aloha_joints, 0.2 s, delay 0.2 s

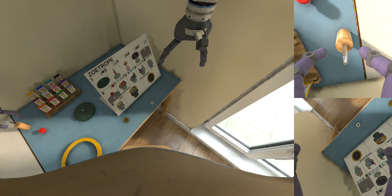R joints 123 8 -103 87 -84 32 77, 392 -118 1103, 0 0 -100, 0 100 0, 126, tips 0 -74 146, 0 74 147. L joints 80 70 -119 47 -57 22 23, 275 685 821, -1 0 -100, -62 78 0, 48, tips 0 33 146, 0 -32 147. Torso joints 536. Base. Camera 86 3 1389, 50 0 -86, 0 -100 0
[1.391, 1.229, -2.072, 0.820, -0.994, 0.389, 0.400, 0.38, 0.000, 0.033, 0.146, 0.000, -0.032, 0.147, 2.154, 0.148, -1.798, 1.526, -1.466, 0.566, 1.343, 1.00, 0.000, -0.074, 0.146, 0.000, 0.074, 0.147, 0.536, 0.000, 0.000, 0.000]

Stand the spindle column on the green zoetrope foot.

[1.232, 1.161, -2.056, 0.725, -0.859, 0.461, 0.443, 0.28, 0.000, 0.026, 0.146, 0.000, -0.027, 0.147, 2.154, 0.148, -1.798, 1.527, -1.466, 0.567, 1.344, 1.00, 0.000, -0.074, 0.146, 0.000, 0.074, 0.147, 0.536, 0.000, 0.000, 0.000]
